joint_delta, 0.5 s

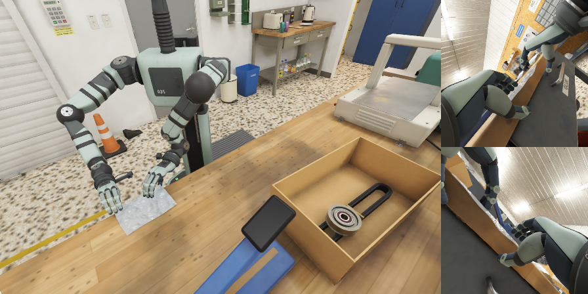R joints 72 33 58 81 -49 5 -100, 612 -32 -8, 62 58 -53, 38 37 85, 51, tips 13 8 104, 18 71 105, 3 71 105, -10 71 102. L joints 103 2 39 113 58 87 20, 536 42 -10, 70 -13 -70, -69 15 -71, 50, tips 13 -8 105, 17 -70 105, 3 -71 105, -10 -71 102. Torso joints 695. Camera 933 357 522, -77 -14 -62, -14 99 -5

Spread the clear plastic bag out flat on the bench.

R513489504496515511510488t500507500i500494500m500493500r500493500 L544483458514485475538488t500494500i500506500m500507500r500507500
